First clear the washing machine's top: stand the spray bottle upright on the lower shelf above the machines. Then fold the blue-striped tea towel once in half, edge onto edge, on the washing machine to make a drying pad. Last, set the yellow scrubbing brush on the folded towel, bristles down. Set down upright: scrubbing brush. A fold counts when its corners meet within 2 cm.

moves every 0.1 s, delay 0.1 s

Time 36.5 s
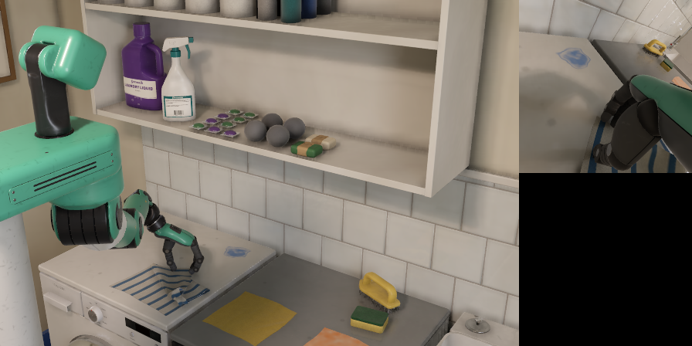C522 R433778723500600500600500492042t521527653i530589655m506589654

hold
R500502500
R500504500
hold
R499504499
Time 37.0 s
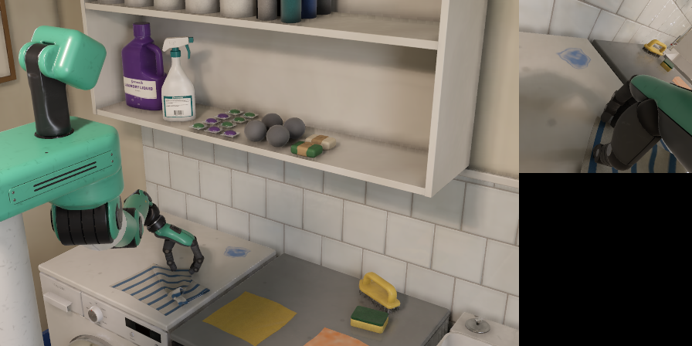C522 R433778723500600500600500492042t521527653i529589654m506589654

Ri501500500
Rt501505500i501496500m500496500
R498504499
R497504499i500495500m500496500
R497504499t500504500i500495500m500496500
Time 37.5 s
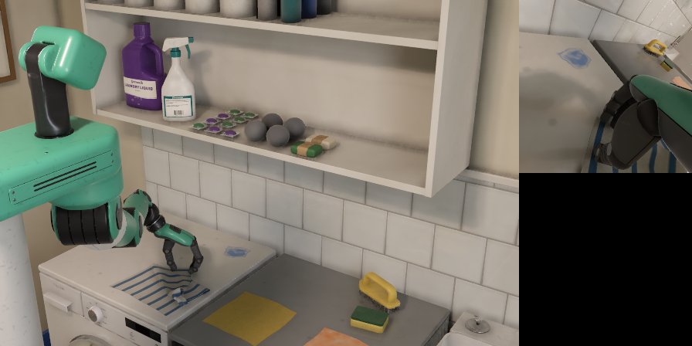C522 R433778724500600500600500493037t521529653i530588655m506586654

R496504499t500503500m500496500
R496504498t500503500i500494500m500496500
R496504498t501503501i500494500m500496501
R496504499t500503501i500494500m500496501
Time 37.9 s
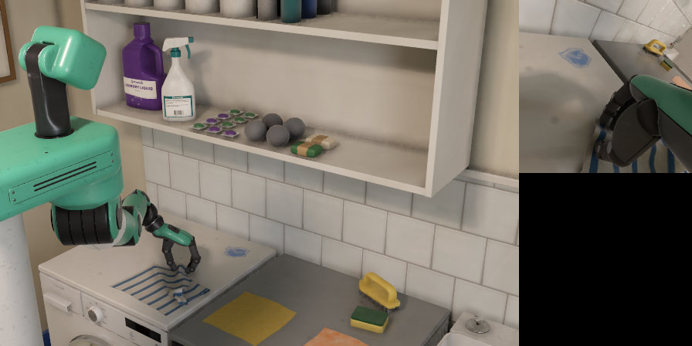C522 R432778724500600501600500492029t521533653i530584655m506582654

R495505499t500504500i500493499m500495500
R496505498t500504500i500493500m500494500
R496504498t501504500m500495500
R496503498i500495500m500495500
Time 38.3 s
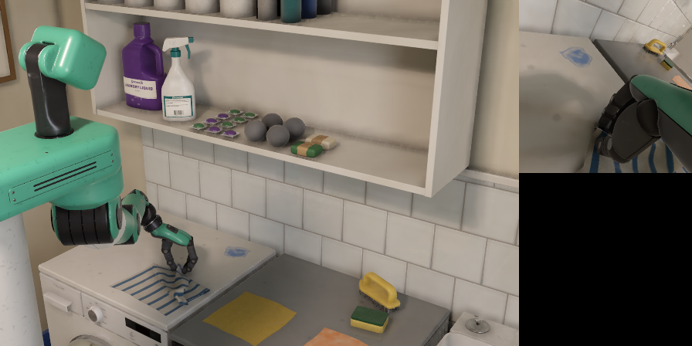C522 R430778724500600501600500492016t521539653i530577655m506575654

R495504499t500504500i500492499m500495500
R495504499t500504500i500492499m500495500
R495503499t500504500i500493499m500495500
R496503498t500503500i499494500m500495500
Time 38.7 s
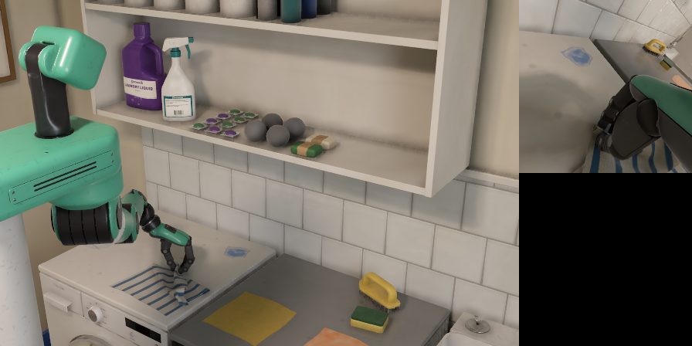C522 R429778724500600501600500492005t521544653i530570655m506569654

Rt500503500i499495500m500495500
R498504499t500503500i500494499m500495500
Rt500505500i500494499
Rt500501500i500496499m500499500
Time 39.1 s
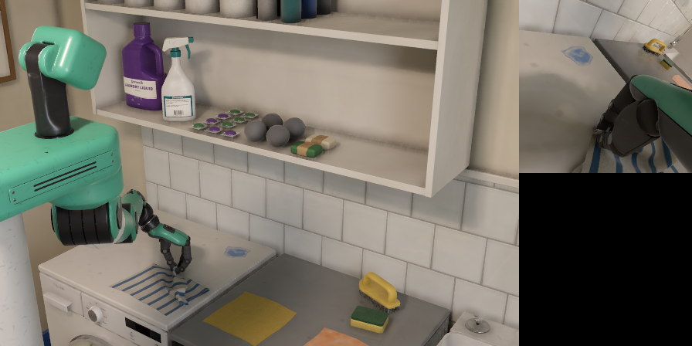C522 R428778724500600501600500492000t521547653i530566655m506563655

Rt502515495i499488495m501495497
Rt504530488i498478491m501489495
Rt506540481i498472487m501486493
hold
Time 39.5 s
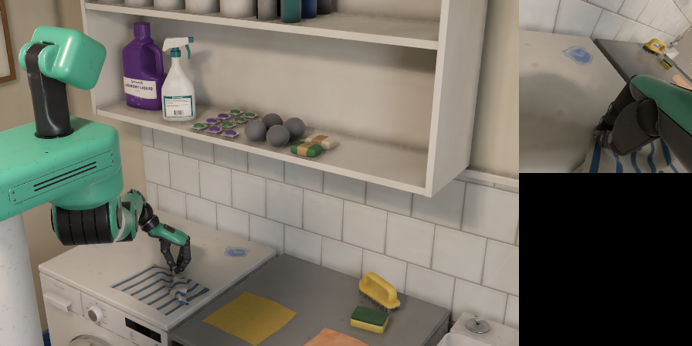C522 R428778724500600500600500492000t521547654i531563655m506561654

R500504498i495475487
Ri497474487
hold
hold
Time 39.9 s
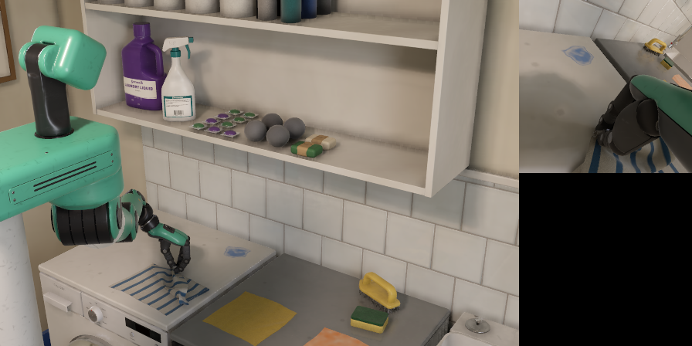C522 R428778724500600501600500492000t521548653i531563655m507561654

hold
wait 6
R498493497499499500500
R496480497499497499500
R492468497500494497500
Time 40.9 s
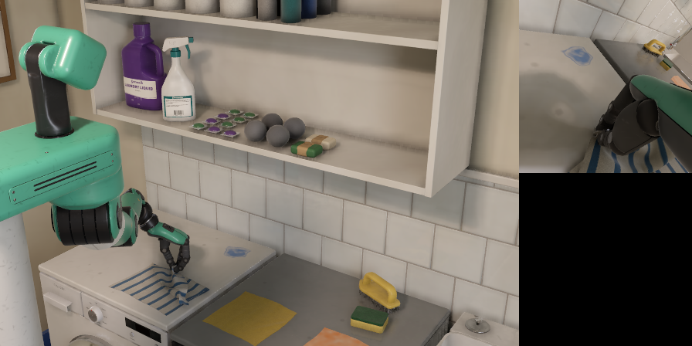C522 R427776723500600500600500494000t521548653i530563655m507561655

R488464495500491494500
R485469493500489492500
R484475493500488491500
R483481493501488490500
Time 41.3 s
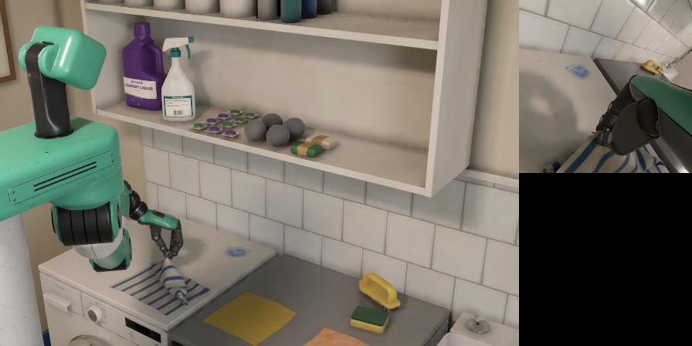C522 R423762721509600501599491508000t521548653i530563655m507561655

R483485492502488489500
R483489492502487489500
R484492493502487489500
R485496493503487489500
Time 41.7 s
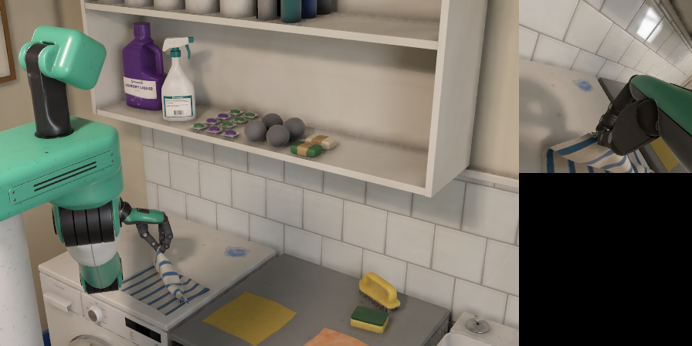C522 R416755718524597508593475525000t521548653i530563655m507561655

R485498492504487490500
R485500492504487490500
R485501492504488490500
R484504492505488490500
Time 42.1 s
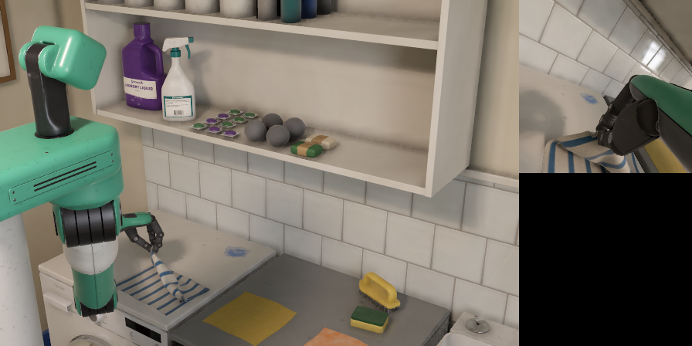C522 R410754715536592519582460541000t521548653i530563655m507561655

R484506492505488490500
R484510492506488491500
R484513491507489491500
R484516491507490491500
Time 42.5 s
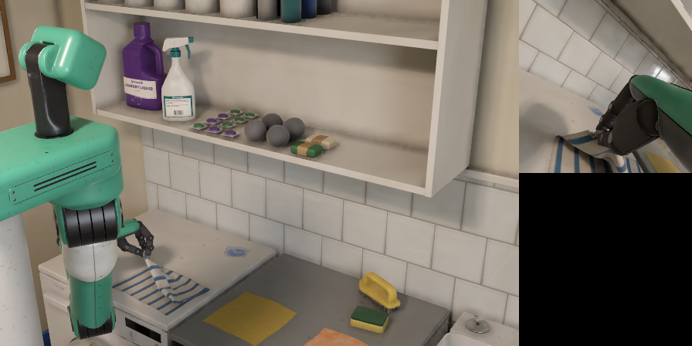C522 R404757712543584534567445550000t521548653i530563655m507561655

R484518491507490491500
R484521491507490492500
R484523491507491492500
R485526492507492493500
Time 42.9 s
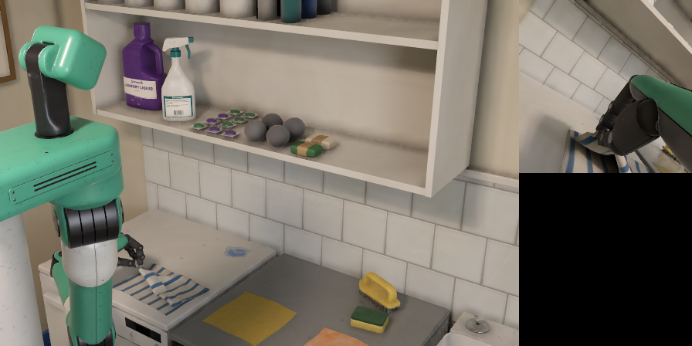C522 R397765709547573549552432552000t521548653i530563655m507561655

R486527493506494494500
R489524494504496496500
R492518496503497498500
R496510498
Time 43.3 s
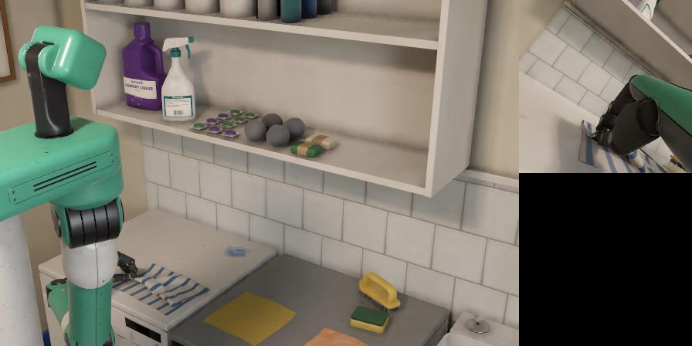C522 R391775706549565558542424550000t521548653i530563655m507561655

hold
R500501500500500500500
hold
hold
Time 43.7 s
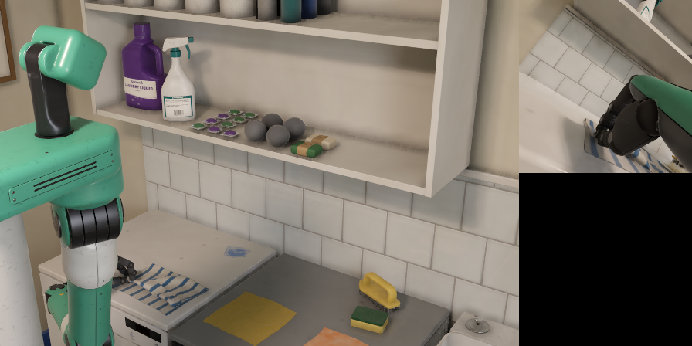C522 R391777706549564559541423549000t521548653i530563655m507561655

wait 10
R501499500
R501498500t504527488i499484492m500495495
R501497500t501504497i499504499m499511500
R500496500t500487500i499518501m499517500
R500496500t500482501i499521501m500517500
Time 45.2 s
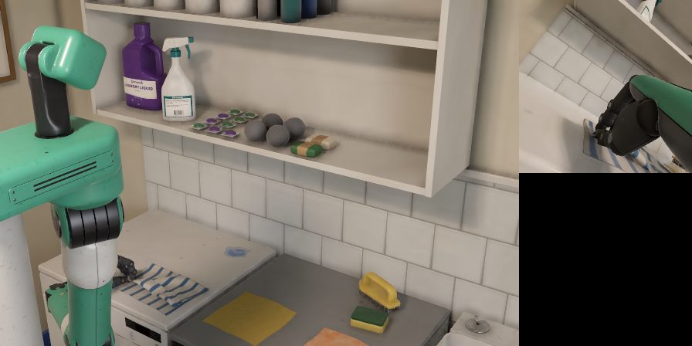C522 R391776706549564559541423550000t521549652i532565655m506564654

R499496499t501482501i499517499m500514500
R494494493t500492500i499505498m500507500
R489490487t500495500i499500499
R489481487
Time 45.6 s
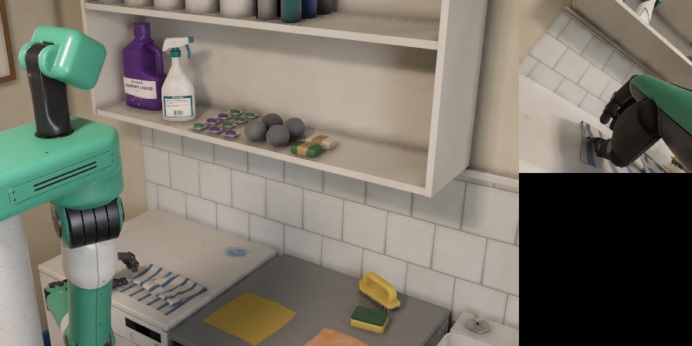C522 R390774705548564559541424550031t522533653i530585654m506583654

R491471489t500504500m500498500
R498463493497500502500t500509500i500494500m500496500
R506462496494500504500t500510500i500490500m500496500
R514474496491499506500t500503500i500496500m500496500
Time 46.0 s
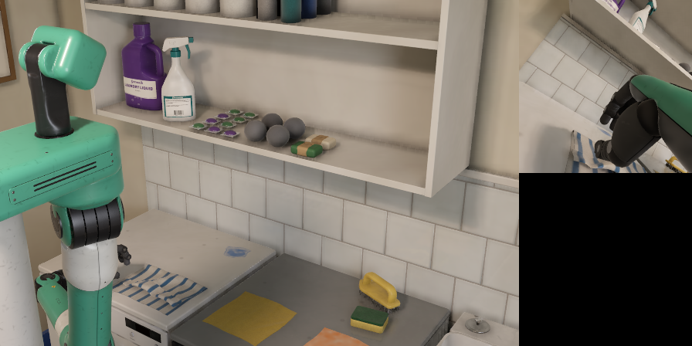C522 R386762700548566558542425551026t522535653i529582654m506581654

R518489493489499509500t500502500i500496500m500496500
R520496492487499510500t500502500m500496500
R519496493487498510500t500506498i500495498m500499499
R519497493487498510500t500500501i501499500m500499500
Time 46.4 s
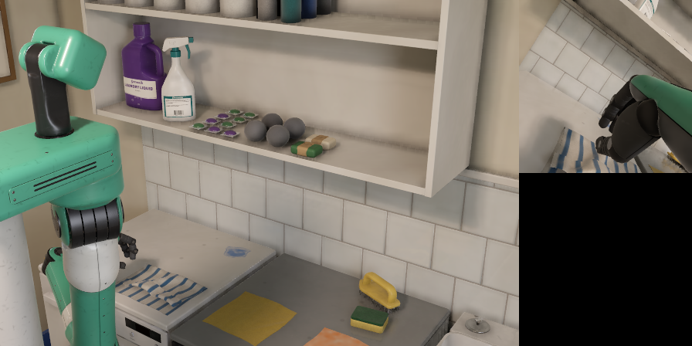C522 R393756697538580546549440563015t522540653i529575654m506576654

R519498492487498510500t500504499i500497499m500498499
R519498492487498510500t501515495i500490497m500494498
R519498492486499511500t500502499i500501500m500500501
R519498493486499511500t501507498i500497499m500499500
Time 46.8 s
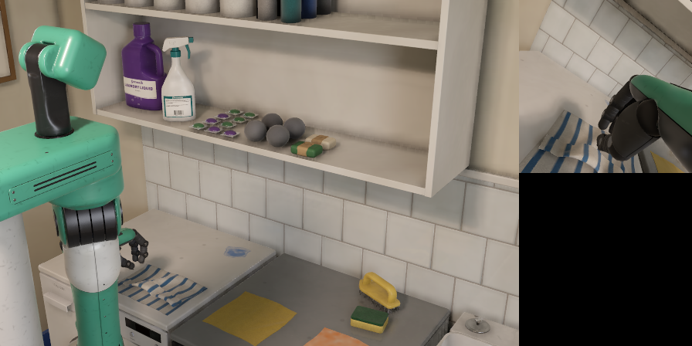C522 R401755693523593530554462575003t522548651i530570653m506573653

R519497493487498510500t499491503i500506502m500502501
R518497494487498509500t500499501i500500501m500499500
R517499494488499509500t499492503i500504502m500501501
R513499495491499507500
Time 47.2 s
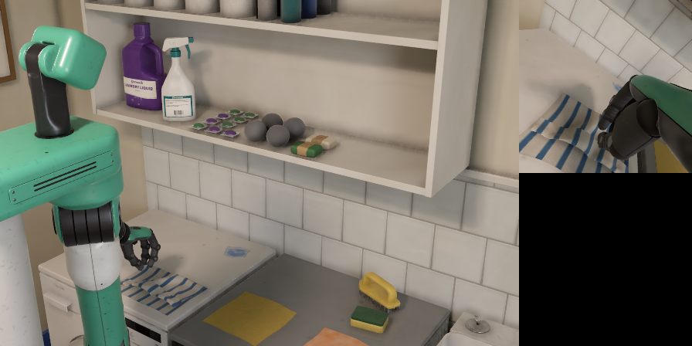C522 R408755689508599510556487582006t522546652i530572654m506573654

R509499497493499505500t500496501
R505499499i500501500
hold
hold
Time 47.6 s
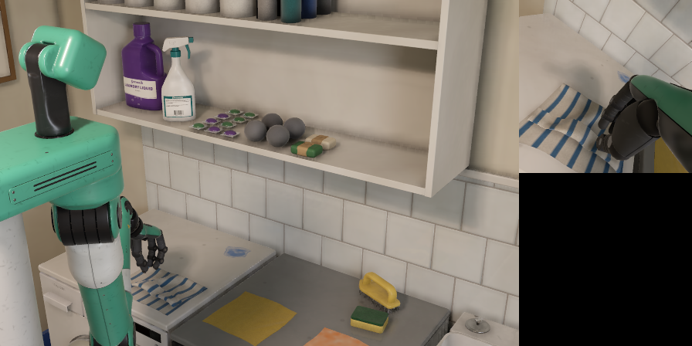C522 R412755687500600500555500583011t521542653i530574655m506574654

hold
R497505508
R494510518499501500500
R490515527499501501500
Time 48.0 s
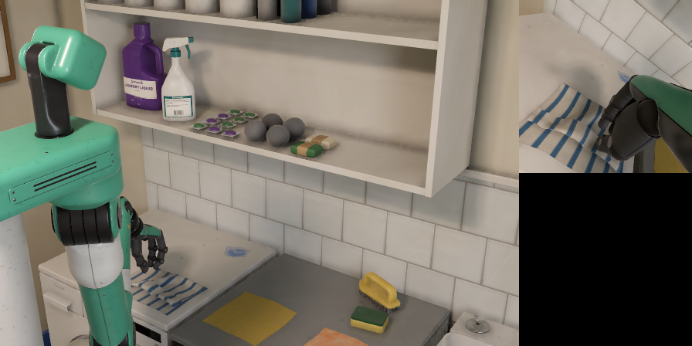C522 R412756688500600500555500583012t521542653i530574655m506574654

R488519533500501501500
R487522536500501501500
R488523536500501501500
R490524528
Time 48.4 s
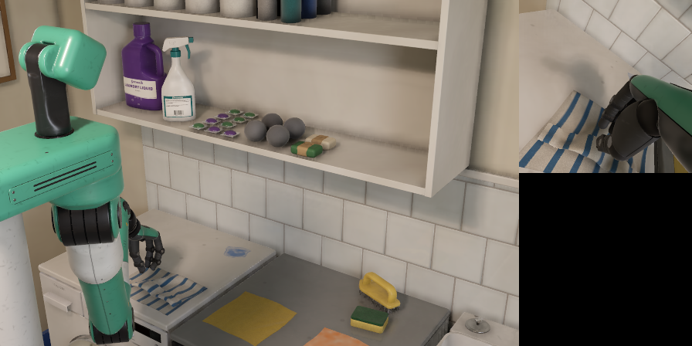C522 R407764702499600498557503582012t521542653i530574655m506574654

R493525518501501500500
R497522509
R499517504501500500500
R500509500
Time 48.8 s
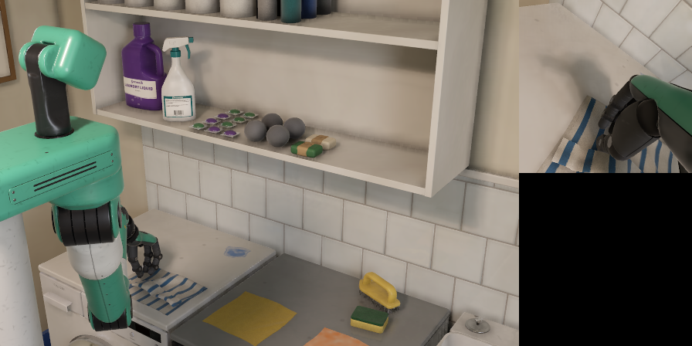C522 R403774710499600497558503582012t521542653i530574655m506574654

hold
hold
hold
R500500500
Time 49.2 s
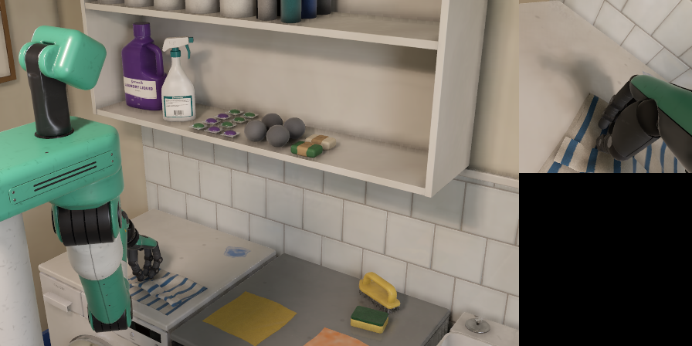C522 R403777711499600497558503582012t521542653i530574655m506574654

R500501500
hold
R500501500
R500501500
R500502500
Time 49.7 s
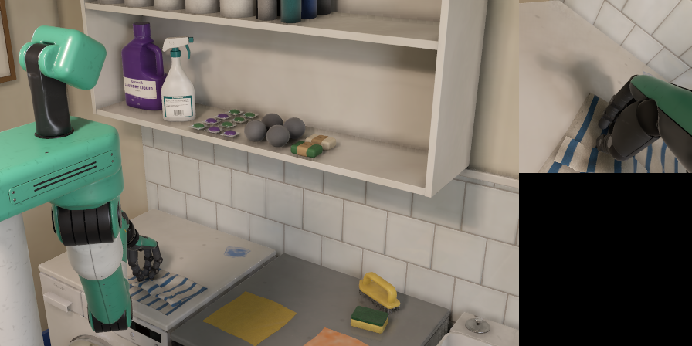C522 R403777711499600498558503582012t521542653i530574655m506574654

R500502499t500497500i500503500m500503500
R499502498
R498503497t500495500i500506500m500505500
R498502497i500506500m500504500
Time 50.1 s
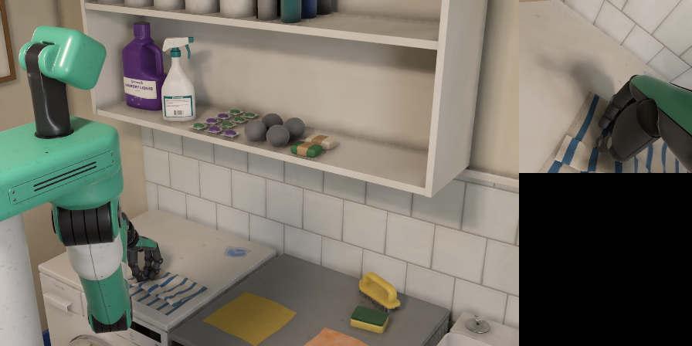C522 R403778710499600498558503582015t521540653i530575654m506576654

R498502497500500500500t500495500i500507500m500506500
R498502497i500507501m500506501
R498502497t500495500i500509501m500508501
R498502497500500500500t500496500i500508501m500507501
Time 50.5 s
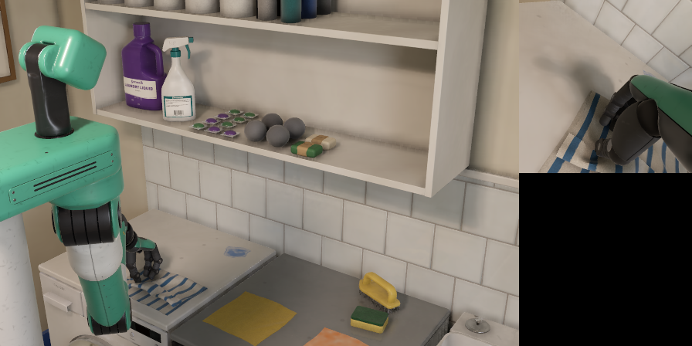C522 R402778709499600498558502582026t521535653i530582654m506582654

R498502497t500495500i500509500m500508500
R498503497i500507500m500506500
R498503497t500495500i500507500m500507500
R498503497m500506500
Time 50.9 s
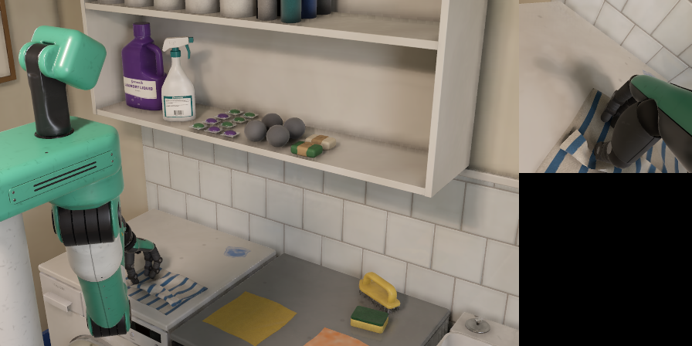C522 R402778708499600499558501582039t521530653i530590654m506589654

R498502497t500493500i501507500m500507500
R498502497t500495500
R498502497500500500500t501494500i501507500m500506500
R498502497i500505501m500505501
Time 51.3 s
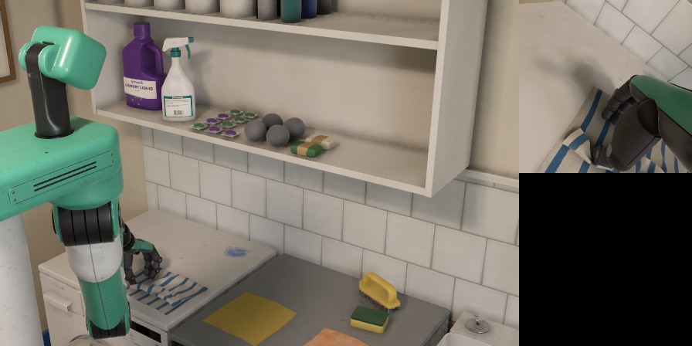C522 R401778707499600499558501582052t521524653i530596654m506596654

R498502497t500495500i500506501m500506501
hold
R499503497t500495500i500506500m500506500
R498503497
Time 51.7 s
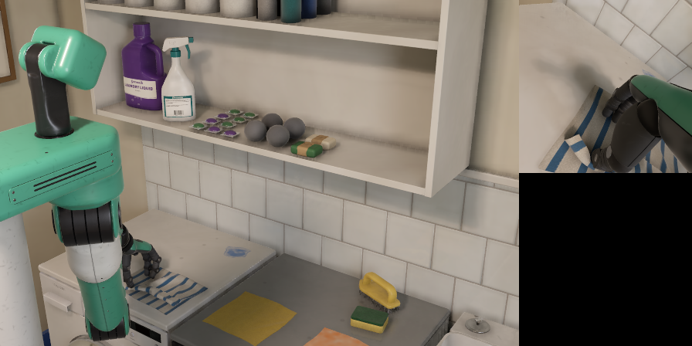C522 R400778706499600500558501582063t521519653i530602655m506602654

R498503496t500495500i500506499m500506500
R498503497i500504500
R498502497t500494500i500505500m500506501
R498503497t500494500
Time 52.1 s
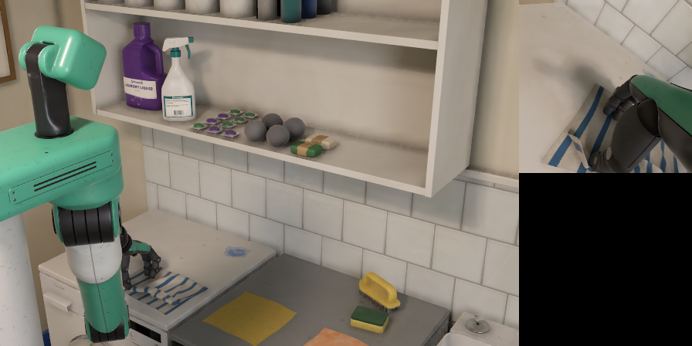C522 R399778705500600500558500582073t521514653i530608654m506607654

R498503497t500491500i500505500m499506501
R498502496t500491500i500503500
R498502496t500490500i500503500m500508500
R498503497i500499500m500506500
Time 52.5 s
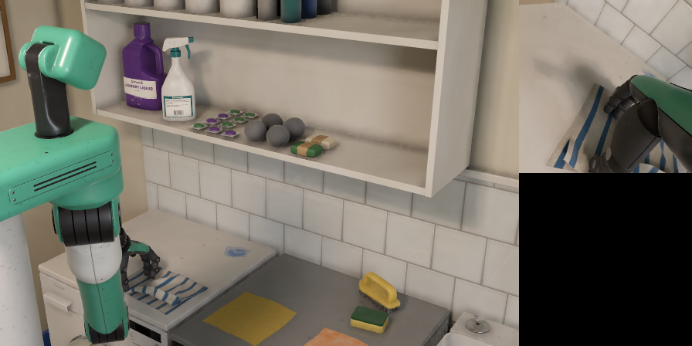C522 R399778704500600500558500582085t521507653i530612655m506611654

R498503497i500501500m500507500
R498502497t501500500
R498502497t500498500i500504500m500507500
R498502497
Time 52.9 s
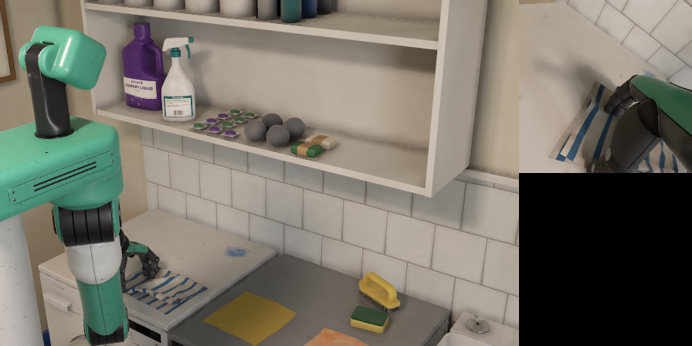C522 R398778703500600500558500582094t521501653i530614655m506618654

R498502497t500496500i500504500m500507500
R499503497
R499503498m500503501
Rm500501501
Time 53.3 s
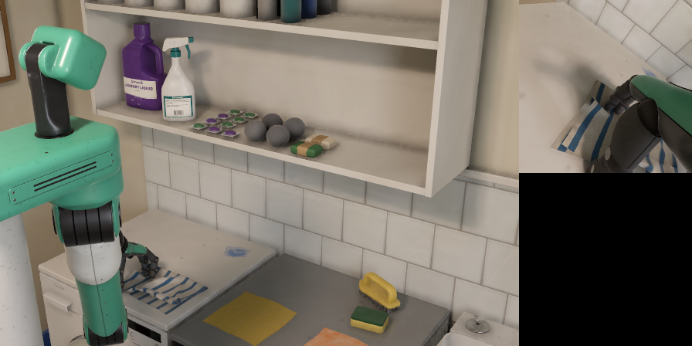C522 R397778702500600500558500582104t521497653i530619655m506624654

Rm500499501
R500503499m500498501
Rm500497501
R500496499t500506500i500494500m500495500
R501485498t500512500i500489500m500489500
R506475498t500512500i500488500m500489500
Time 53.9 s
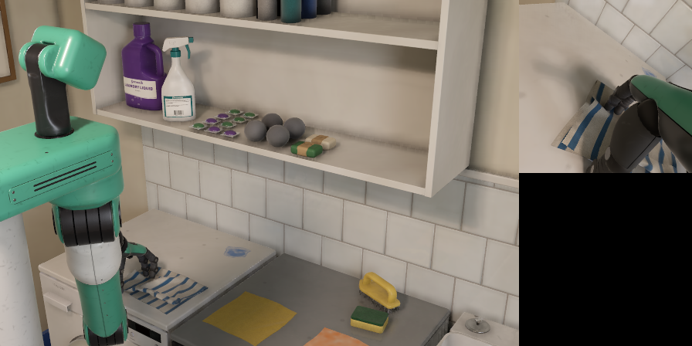C522 R397777701500600500558500582101t522498653i530617655m506621655

R512470497500500500500t500512500i500488500m500488500
R518474495t500511500i500488500m500488500
R524483492499500500500t500510500i500488500m500488500
R527492491t500510500i500488500m500488500
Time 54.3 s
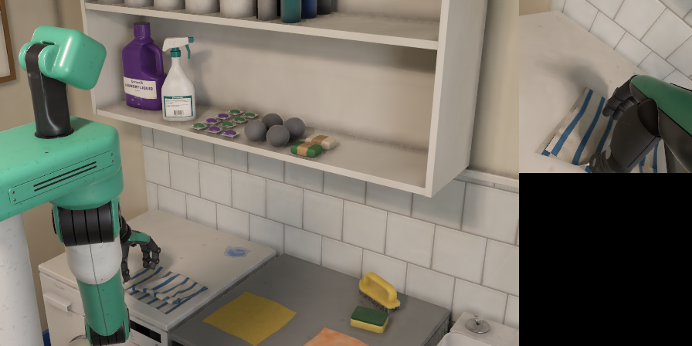C522 R402766700499600500558500582069t522514653i530601655m506606655

R527498491t500509500i500488500m500488500
R528501491499501500500t500509500i500488500m500488500
R528503490t500509500i500488500m500488500
R527503490t500509500i500494500m500487500
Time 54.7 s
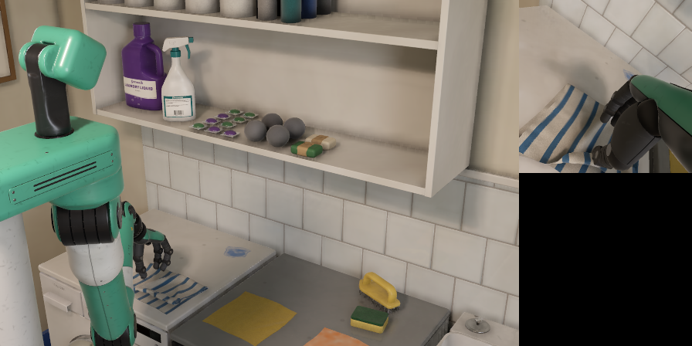C522 R414764696499600499558502581042t522525653i530585655m506590655

R527503490500501500500t500510500i500496500m500494500
R526503491t500504500m500495500
R522502492t500504500
R515501494499500500500t500502499i500497499m500498499
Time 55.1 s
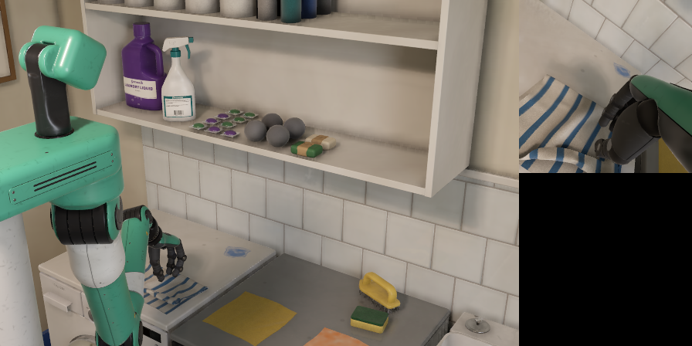C522 R426765692499600498559502581022t522536653i530578655m506579655

R507501497t500509497i500494498m500496498
Rt500502500i500501500m500499500
R500500500i500502501m500501501
Ri500503501
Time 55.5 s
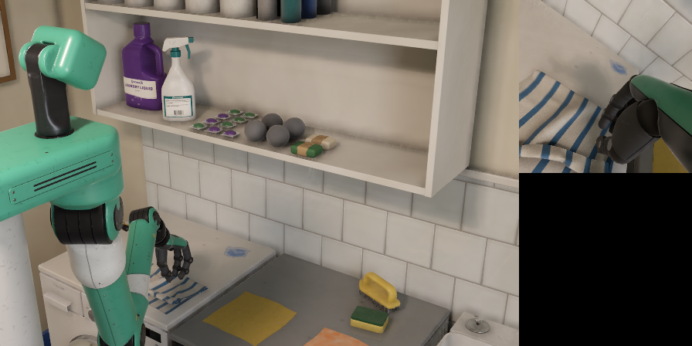C522 R430766690498600498559503581013t522542652i530574654m506576654

Rm500501500
hold
R501504500
R503511499
R504516498
